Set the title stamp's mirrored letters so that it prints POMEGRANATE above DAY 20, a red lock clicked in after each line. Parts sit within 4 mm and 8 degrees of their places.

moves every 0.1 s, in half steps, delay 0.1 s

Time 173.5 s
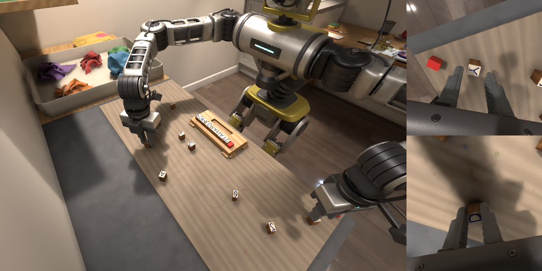C546 R454622355499600500596500472019e458561427 L572614290500600500401500488032e642557307

R500472500
R502456501
R506448502500504500500
R516452506500516500500
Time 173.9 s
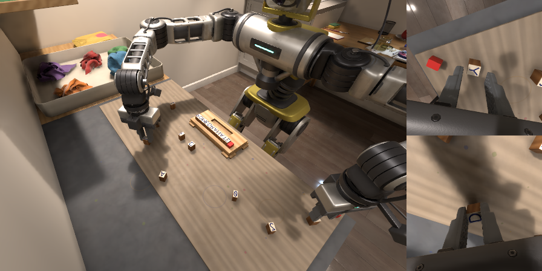C546 R454617355499600500596500472019e458558427 L572614290500600500401500488032e642557307

R526460509501528498500
R531474513501534498500
R533486517500536500500
R534492516500536500500
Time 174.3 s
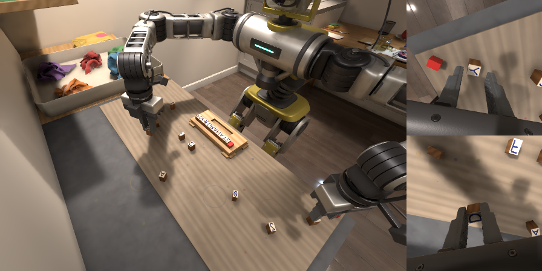C546 R459608357500600500589500455019e457554429 L572614290500600500401500488032e642557307

R535494514500536500500
R534496516500536500500
R534498516500536500500
R535500514500536497500
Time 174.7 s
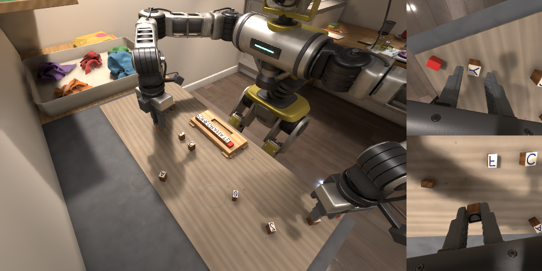C546 R467607361499600500573501432019e457553432 L572614290500600500401500488032e642557307

R535502514500536497500
R534502516500536500500
R532500514500536500500
R532500514500536500500
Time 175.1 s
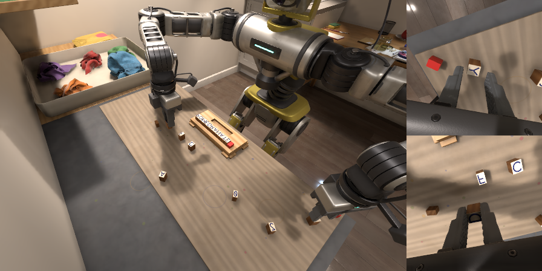C546 R474607364500600500552500415019e456552434 L572614290500600500401500488032e642557307

R535500514500536500500e500490503
R535498514501536498500
R534498516501536498500
R534500516500536500500
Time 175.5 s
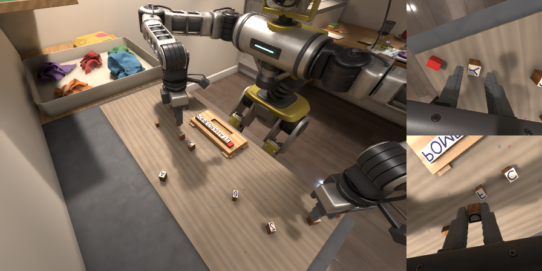C546 R482607367500600500527500404019e456551434 L572614290500600500401500488032e642557307

R534500513500536500500
R534500513500536500500
R534500516500536500500
R534500516500536500500
